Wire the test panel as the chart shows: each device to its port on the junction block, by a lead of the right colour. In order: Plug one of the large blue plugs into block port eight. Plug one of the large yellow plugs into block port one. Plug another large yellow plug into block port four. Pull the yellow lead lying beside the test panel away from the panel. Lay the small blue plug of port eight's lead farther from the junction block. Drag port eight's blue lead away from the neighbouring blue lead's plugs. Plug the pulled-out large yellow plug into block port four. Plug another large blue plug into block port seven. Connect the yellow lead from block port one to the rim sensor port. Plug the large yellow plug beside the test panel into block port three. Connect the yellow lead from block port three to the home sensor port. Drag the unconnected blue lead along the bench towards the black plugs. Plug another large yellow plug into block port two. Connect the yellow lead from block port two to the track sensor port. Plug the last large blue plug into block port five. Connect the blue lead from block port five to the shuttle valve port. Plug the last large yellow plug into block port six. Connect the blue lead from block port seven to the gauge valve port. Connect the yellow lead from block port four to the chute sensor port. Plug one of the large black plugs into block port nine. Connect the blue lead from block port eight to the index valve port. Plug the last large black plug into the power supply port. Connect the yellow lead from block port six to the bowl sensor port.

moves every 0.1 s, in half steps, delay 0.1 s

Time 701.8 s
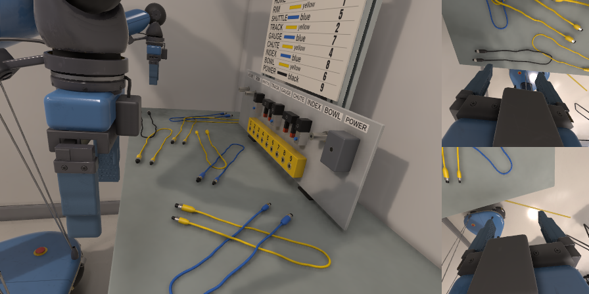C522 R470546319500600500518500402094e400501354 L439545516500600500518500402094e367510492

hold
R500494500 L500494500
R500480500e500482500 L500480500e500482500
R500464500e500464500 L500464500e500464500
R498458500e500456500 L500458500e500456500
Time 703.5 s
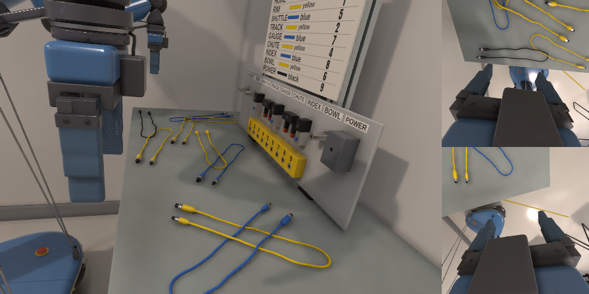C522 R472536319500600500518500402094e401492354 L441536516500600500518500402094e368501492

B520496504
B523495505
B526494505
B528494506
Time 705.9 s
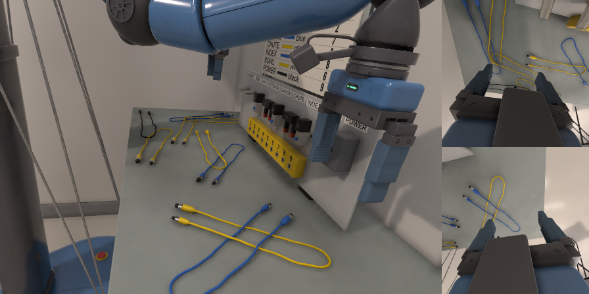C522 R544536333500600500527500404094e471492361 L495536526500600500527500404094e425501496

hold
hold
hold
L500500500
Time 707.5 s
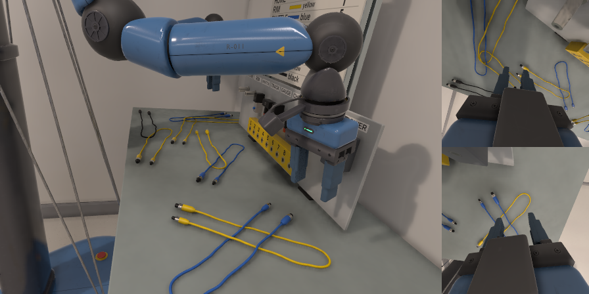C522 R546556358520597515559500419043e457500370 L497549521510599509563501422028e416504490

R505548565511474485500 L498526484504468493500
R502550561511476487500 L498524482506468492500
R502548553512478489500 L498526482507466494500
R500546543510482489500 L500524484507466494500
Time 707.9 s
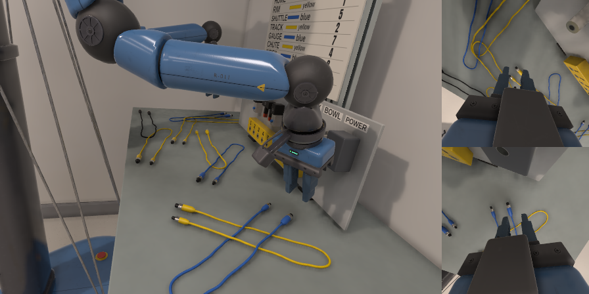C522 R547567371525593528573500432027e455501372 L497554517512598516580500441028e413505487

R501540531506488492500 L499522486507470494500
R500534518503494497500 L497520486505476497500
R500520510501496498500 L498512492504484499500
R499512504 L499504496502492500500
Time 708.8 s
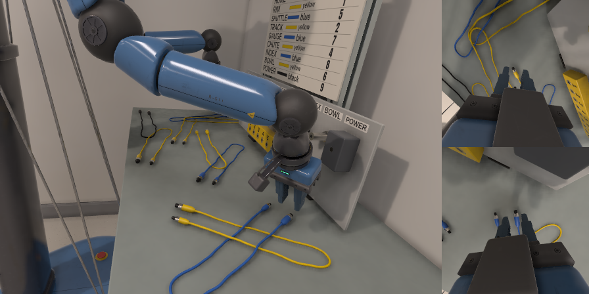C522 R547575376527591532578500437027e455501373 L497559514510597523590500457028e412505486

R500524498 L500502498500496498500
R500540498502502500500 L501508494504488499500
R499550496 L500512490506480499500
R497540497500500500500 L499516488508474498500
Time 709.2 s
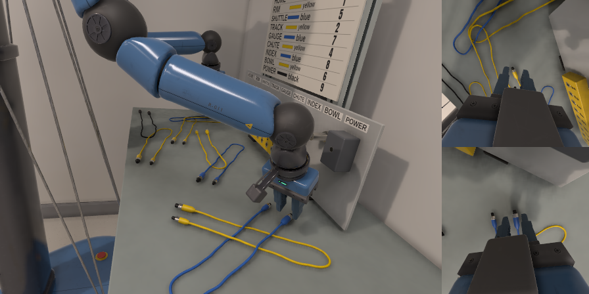C522 R547582376527590533577500436027e457500372 L497560513510596525593500464028e412505486

R500522500500500500473 L499518486508470498500
R500508500 L499518486510468498500
L499518486510470498500
L497516486508472498500
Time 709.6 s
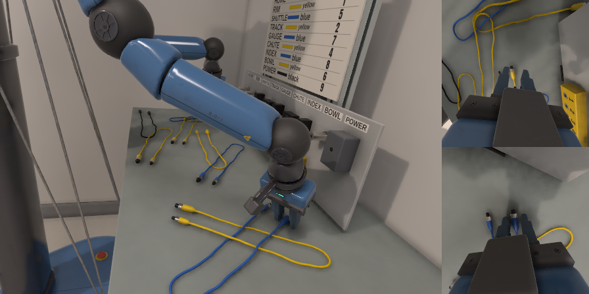C522 R547587375527590533577500436025e460499371 L497564510504594533599500486028e414505484

L497514486506472499500
L499516486506474499500
L499518488508476500500
L498522490506480501500
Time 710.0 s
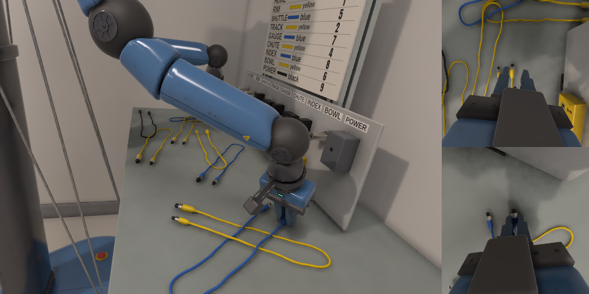C522 R546587375527590533577500436013e460499371 L496568507497592540600500509028e419503483

L498526490504484501500
R500496500 L499524494502488501500
R500490500 L499520496502494500500
R500476500 L500516498
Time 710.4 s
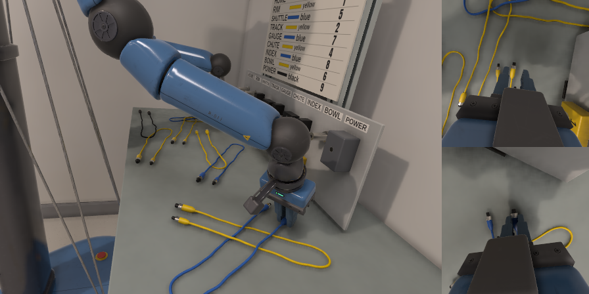C522 R546586375527590533577500436013e460499371 L496573506492591541598500518028e422503482

R499460502500504500500 L500510500500498500500
R498452511500512500500 L500504500
R498454525500520500500
R495460548500528500500
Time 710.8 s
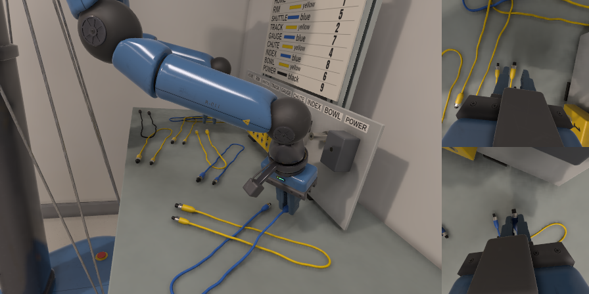C522 R546577377529591531573500431013e455501373 L496575505492591542598500519028e423502482

R489468568500532500500
R488474579500532500500
R488476581502530500500
R488478579501530498500
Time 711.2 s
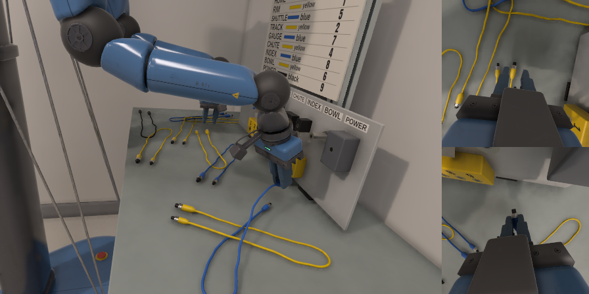C522 R544570394536591522552500415013e443505379 L496575505492591541598500519028e423502482

R487480575501528498500
R490482570502526500500
R495484565502524500500
R502488555502518500500
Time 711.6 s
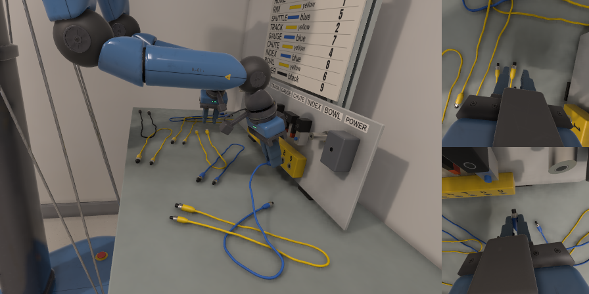C522 R541567408540590515536500407013e440505382 L496575505492591541598500519028e423502482

R508492541502514500500
R508496527500508500500
R506500517500504500500
R506500509
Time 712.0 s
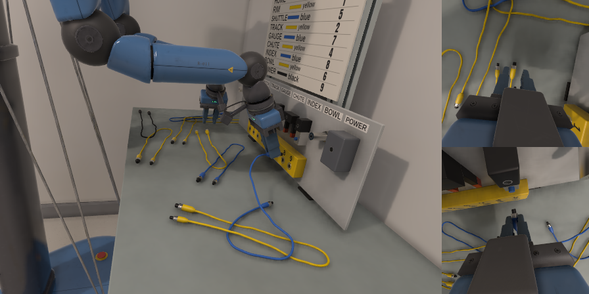C522 R543565417542590512527500404013e442505385 L496575505492591541598500519028e423502482

R505500503500502500500
hold
hold
hold
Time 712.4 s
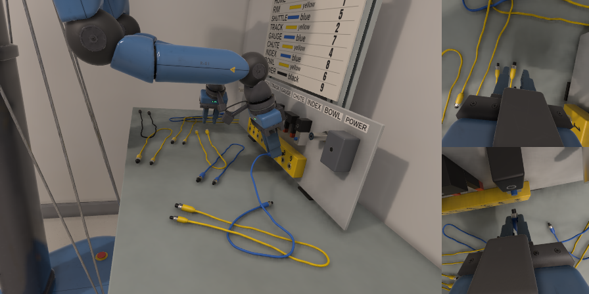C522 R543565417542590512526500404013e443504385 L496575505492591541598500519028e423502482

R497504507
R498512517
R498520527500502500500
R499526531
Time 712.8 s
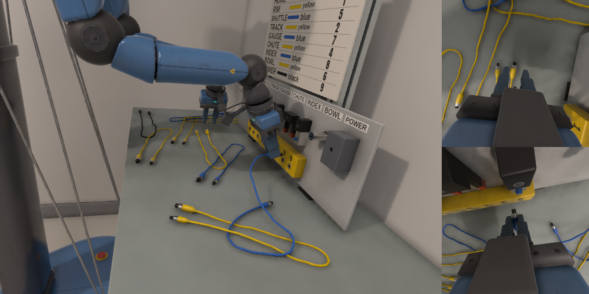C522 R543568420542590511526500403013e444504386 L496575505492591541598500519028e423502482

R503524524
R509518514
R512512507
R513506505
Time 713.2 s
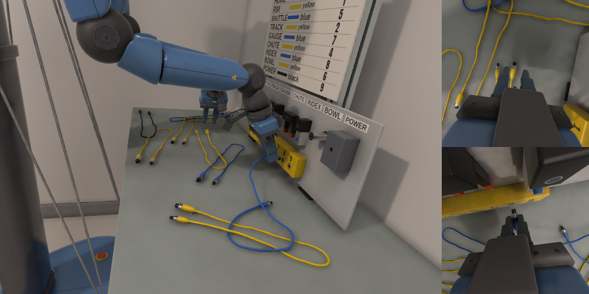C522 R544572424542590511526500403013e447503388 L496575505492591541598500519028e423502482

R515502505
R513502503
R511498502
R511498502
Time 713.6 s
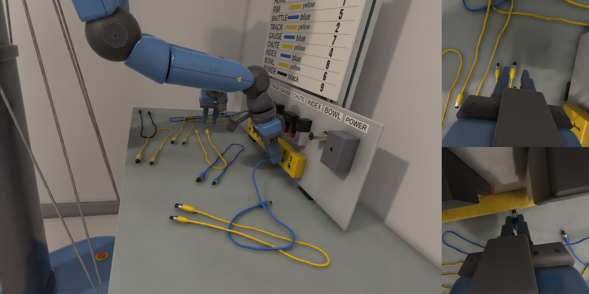C522 R547573425542590511526500403013e450502389 L496575505492591541598500519028e423502482

hold
hold
hold
hold
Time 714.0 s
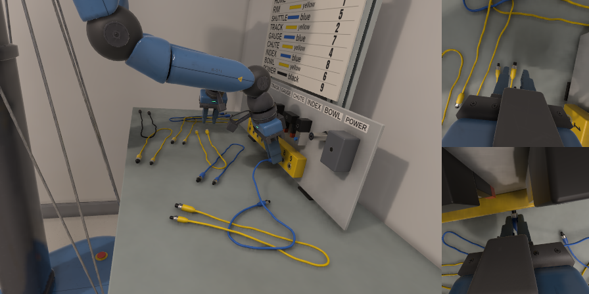C522 R547573425541590511526500403013e451502390 L496575505492591541598500519028e423502482

hold
hold
hold
hold
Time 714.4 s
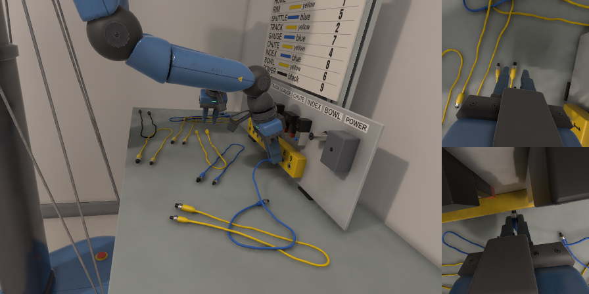C522 R547573425541590511526500403013e451502390 L496575505492591541598500519028e423502482

hold
hold
hold
hold
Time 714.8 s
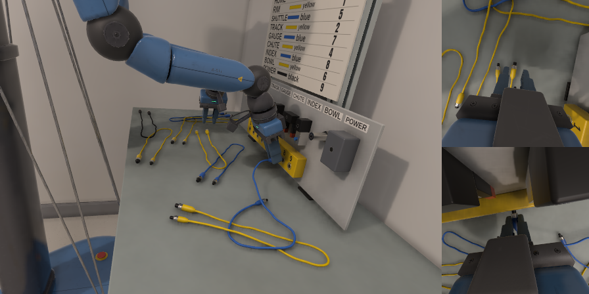C522 R547573425541590511526500403013e451502390 L496575505492591541598500519028e423502482

hold
R504498501
R502498500
R493498497
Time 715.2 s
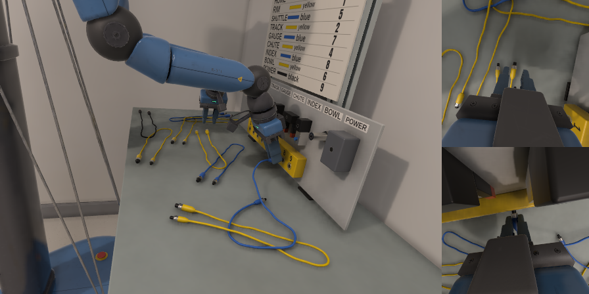C522 R547573425542590511526500403013e450502389 L496575505492591541598500519028e423502482

R484496493501500496500
R481492488
R484486485
R491478479
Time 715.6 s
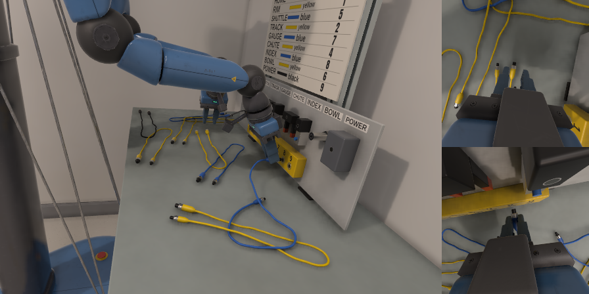C522 R544572423543589512526500403013e446503388 L496575505492591541598500519028e423502482

R496474474
R499476478
R500482482
R499486486
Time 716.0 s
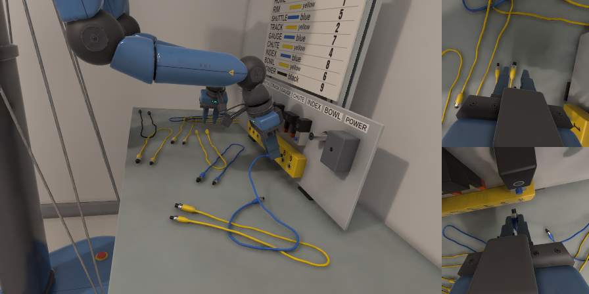C522 R543567418543589512526500403013e443504385 L496575505492591541598500519028e423502482

R500490492
hold
R500496498
hold
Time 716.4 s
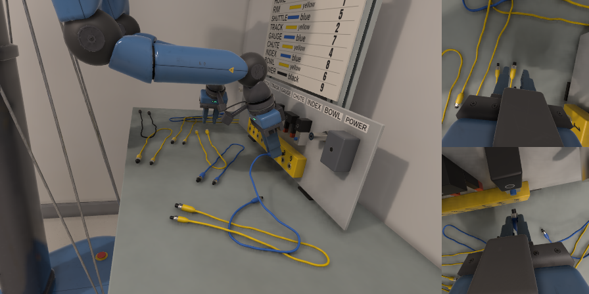C522 R543565417543589512526500403013e442504385 L496575505492591541598500519028e423502482

R500500500
hold
hold
hold
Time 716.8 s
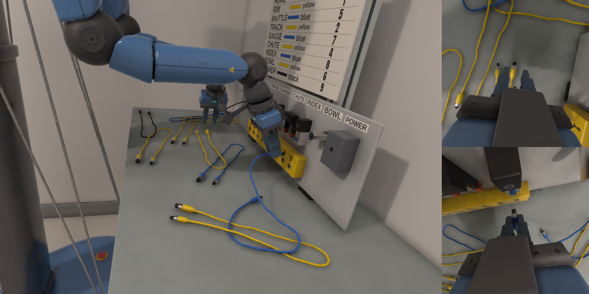C522 R543565417543589512526500403013e442504385 L496575505492591541598500519028e423502482

hold
hold
R497504507
R496512517
R496522528500500502500
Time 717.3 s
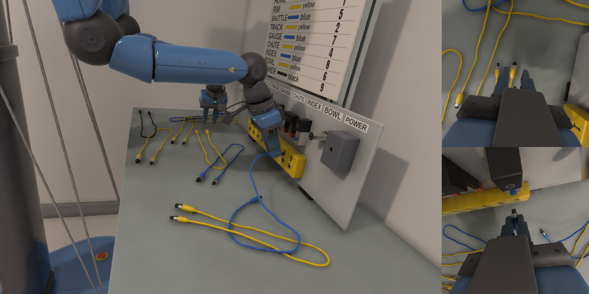C522 R543566418543589512526500403013e443504385 L496575505492591541598500519028e423502482

R497526531
R502524524
R508518515
R511512510
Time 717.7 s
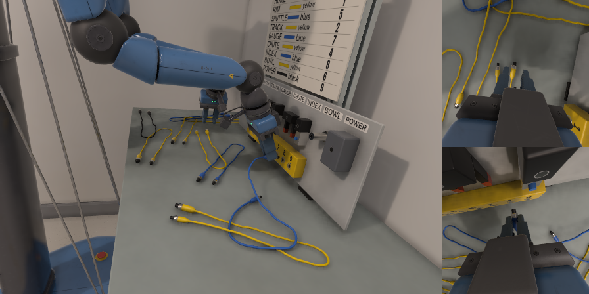C522 R543571423542590512526500403013e445504387 L496575505492591541598500519028e423502482

R512508506
R515502503
R515500503
R511500504
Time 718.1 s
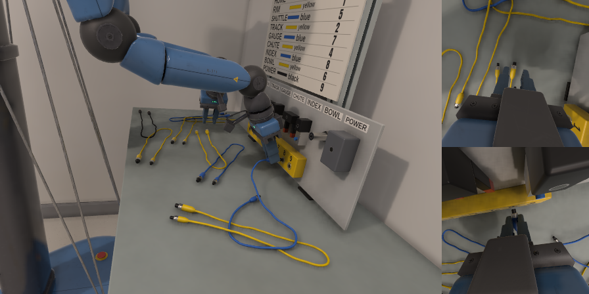C522 R546573425542590512526501403013e449502389 L496575505492591541598500519028e423502482

R509498502500500500500
hold
hold
hold
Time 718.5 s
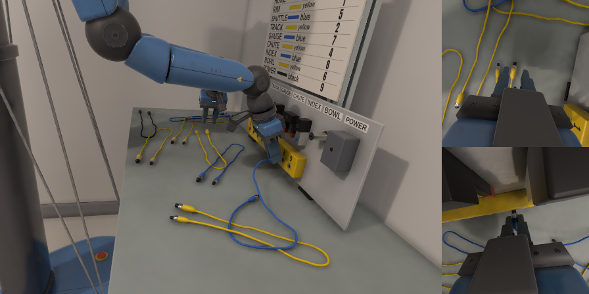C522 R547573425542590512526501403013e450502389 L496575505492591541598500519028e423502482

hold
hold
hold
hold
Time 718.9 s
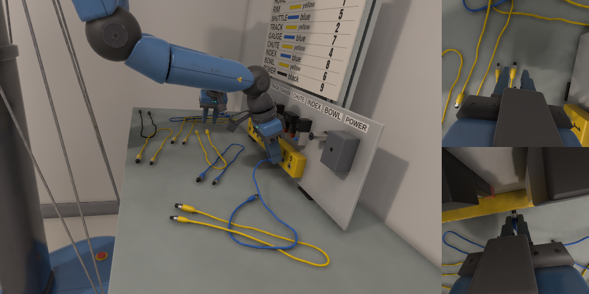C522 R547573425542590512526501403013e450502389 L496575505492591541598500519028e423502482

hold
hold
hold
R509500502500500498500
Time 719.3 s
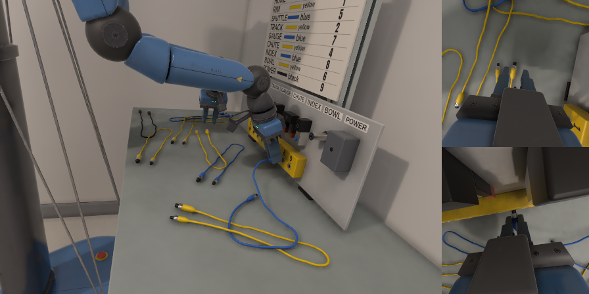C522 R547573425542590512526501403013e450502389 L496575505492591541598500519028e423502482

R515500503499500496500
R520500506
R524500507
R519500504
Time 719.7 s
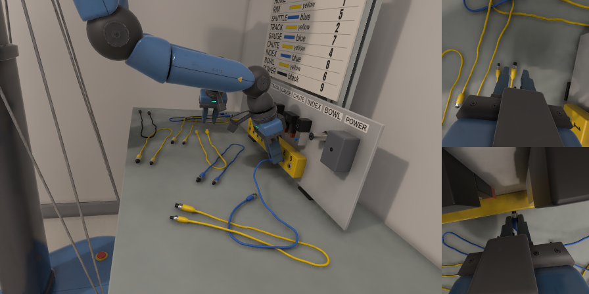C522 R547573425542590511526500403013e451502390 L496575505492591541598500519028e423502482

R509500502
R500500500
R496500499
hold
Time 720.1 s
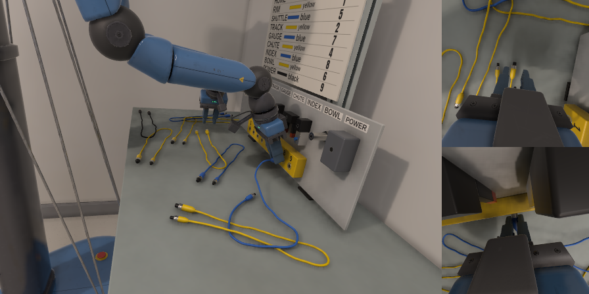C522 R548573425543590511526500403013e451502390 L496575505492591541598500519028e423502482

hold
hold
hold
R496498499
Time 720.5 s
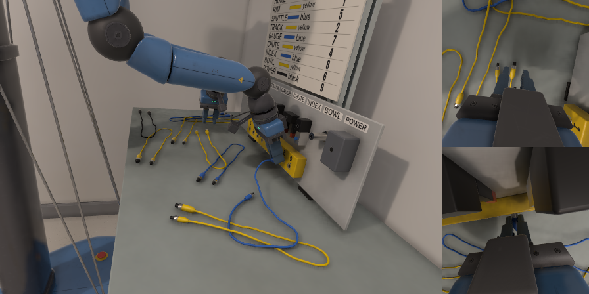C522 R548573425543589511526500403013e451502390 L496575505492591541598500519028e423502482

hold
hold
hold
hold
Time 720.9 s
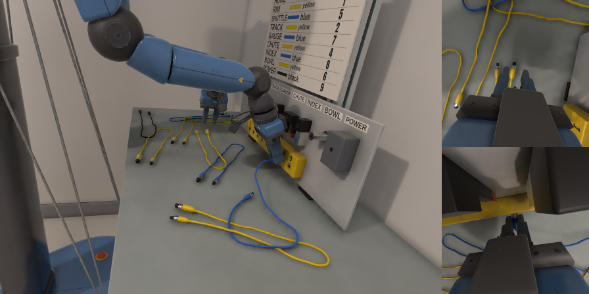C522 R548573425543589511526500403013e451502390 L496575505492591541598500519028e423502482

hold
hold
hold
hold
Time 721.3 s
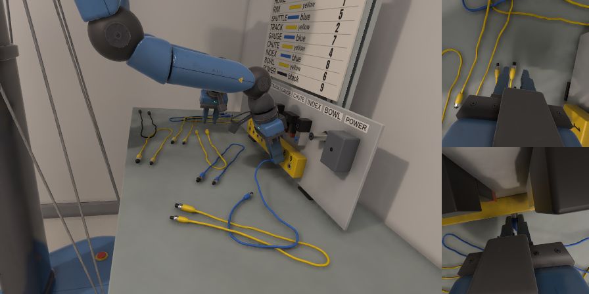C522 R548573425543589511526500403013e451502390 L496575505492591541598500519028e423502482

hold
hold
hold
hold
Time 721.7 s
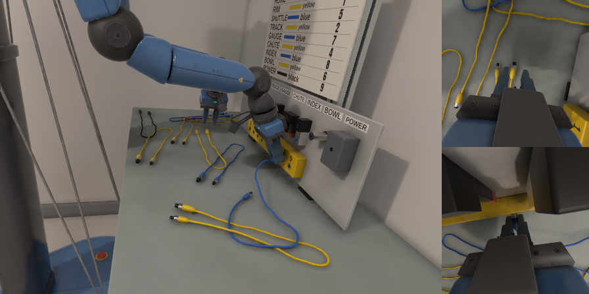C522 R548573425543589511526500403013e451502390 L496575505492591541598500519028e423502482

hold
hold
R496498499500500500513
hold
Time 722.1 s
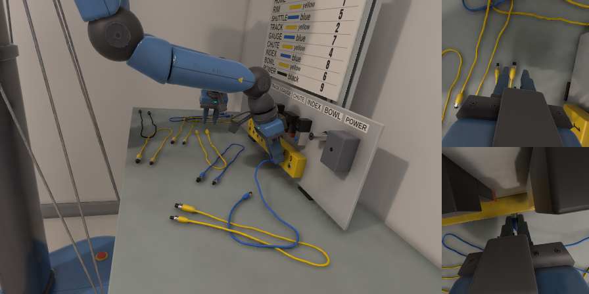C522 R548573425543589511526500403013e451502390 L496575505492591541598500519028e423502482

hold
hold
hold
hold
